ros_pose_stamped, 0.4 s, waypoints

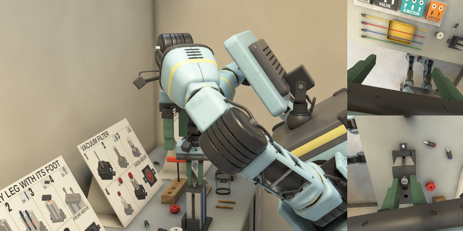R 448 -72 160, 1 0 -100, 99 16 1, 21. L 411 263 385, 0 0 -100, 0 -100 0, 110. Base. Camera 110 1341 679, 27 -94 -21, -96 -27 -2
right_pose: {position: {x: 0.4483, y: -0.0721, z: 0.1596}, orientation: {x: 0.648, y: 0.762, z: 0.004, w: 0.004}}
right_gripper: {position: 0.0207}
left_pose: {position: {x: 0.4108, y: 0.2631, z: 0.3855}, orientation: {x: 1.000, y: 0.000, z: 0.000, w: 0.002}}
left_gripper: {position: 0.1100}
base: {forward: 0.0000, left: 0.0000, turn_left: 0.000}

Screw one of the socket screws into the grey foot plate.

right_pose: {position: {x: 0.4472, y: -0.0705, z: 0.1587}, orientation: {x: 0.560, y: 0.829, z: 0.000, w: 0.003}}
left_pose: {position: {x: 0.4104, y: 0.2635, z: 0.3854}, orientation: {x: 1.000, y: 0.000, z: 0.000, w: 0.003}}
base: {forward: -0.0002, left: 0.0000, turn_left: 0.000}
